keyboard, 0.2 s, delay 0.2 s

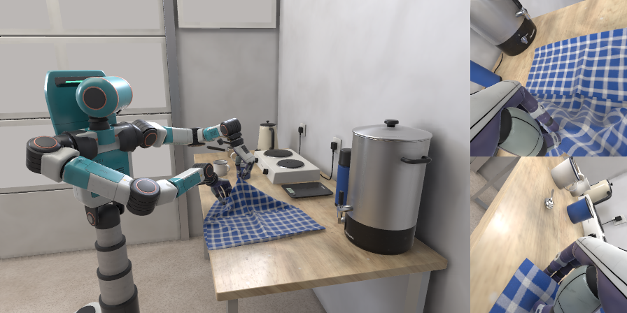R -63 582 1291, 38 93 -3, 21 -5 98, 32, tips 12 24 122, 21 71 123, 4 70 123, -12 72 119, -28 72 108. L 23 450 1257, -18 98 11, -85 -21 49, 0, tips 15 -40 123, 21 -53 121, 2 -48 123, -13 -48 119, -28 -50 106. Camera 1478, -1 28 96, 100 2 0

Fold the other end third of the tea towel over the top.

R> a1 r2 s3 x13 thumb 0 2 0 index 0 -3 0 middle 0 -3 0 ring 0 -2 0 little 0 -4 0
